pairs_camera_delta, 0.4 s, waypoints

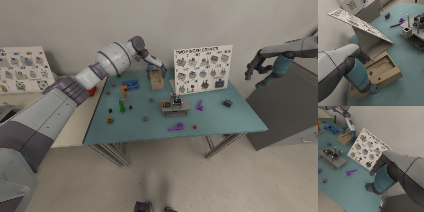R 381 -104 421, 0 63 77, -26 -75 61, 16, tips 21 33 154, 23 84 155, 9 54 93. L -22 -225 809, 0 63 78, -99 12 -10, 84, tips 21 -7 153, 30 -111 155, 6 -112 154. Base. Head 11 51. Camera 561, 0 -63 -77

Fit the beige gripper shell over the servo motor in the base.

R: position x=+0 y=+1 z=+0 grip=-1 thumb thumb_x=+0 thumb_y=+0 thumb_z=+0 index index_x=+0 index_y=-1 index_z=-1 middle middle_x=+0 middle_y=+0 middle_z=-1 | L: position x=+17 y=-13 z=-70 rotation rx=-0.2 ry=-10.6 rz=-12.8 grip=-15 thumb thumb_x=+1 thumb_y=-28 thumb_z=-2 index index_x=+0 index_y=+18 index_z=+0 middle middle_x=+0 middle_y=+9 middle_z=-1 | base forward=+0 left=+0 turn_left=+0.0
